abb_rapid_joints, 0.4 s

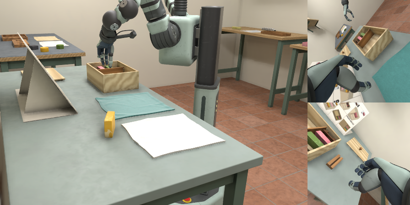R joints 147 32 38 111 24 -17 -49, 502 -111 181, 0 0 -100, 73 69 0, 27, tips 13 19 104, 17 59 105, 3 59 105, -10 59 102. L joints 162 12 -85 130 -68 -42 -85, 252 397 166, 0 0 -100, -73 68 0, 46, tips 13 -10 104, 20 -68 105, 5 -69 105, -8 -34 55. Torso joints 656. Base. Camera -284 1452 423, 29 -90 -34, -95 -31 2
T_ROB_R: MoveAbsJ [147.4,31.7,37.8,110.8,24.2,-17.4,-49.1], vmax, fine, tool0;
T_ROB_R: g_MoveTo 27.2;
T_ROB_R: Set_thumb [12.7,19.3,104.0];
T_ROB_R: Set_index [17.4,58.9,104.9];
T_ROB_R: Set_middle [3.4,59.4,105.3];
T_ROB_R: Set_ring [-10.1,59.2,102.3];
T_ROB_L: MoveAbsJ [161.7,11.7,-85.0,129.9,-68.2,-41.8,-84.9], vmax, fine, tool0;
T_ROB_L: g_MoveTo 46.0;
T_ROB_L: Set_thumb [12.7,-9.9,104.2];
T_ROB_L: Set_index [20.4,-68.1,105.3];
T_ROB_L: Set_middle [5.2,-68.9,105.1];
T_ROB_L: Set_ring [-8.1,-33.8,55.2];
Set_torso [656.0];
Set_base [0.0,0.0,0.0];

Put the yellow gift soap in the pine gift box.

T_ROB_R: g_MoveTo 27.5;
T_ROB_R: Set_thumb [12.6,19.4,104.0];
T_ROB_R: Set_index [17.4,59.0,105.0];
T_ROB_R: Set_middle [3.4,59.2,105.2];
T_ROB_R: Set_ring [-10.1,59.1,102.3];
T_ROB_L: MoveAbsJ [164.0,19.4,-96.4,122.6,-70.4,-38.7,-76.9], vmax, fine, tool0;
T_ROB_L: g_MoveTo 45.9;
T_ROB_L: Set_thumb [12.8,-10.3,104.2];
T_ROB_L: Set_index [20.3,-68.3,105.3];
T_ROB_L: Set_middle [5.1,-68.9,105.0];
T_ROB_L: Set_ring [-8.1,-33.8,55.3];
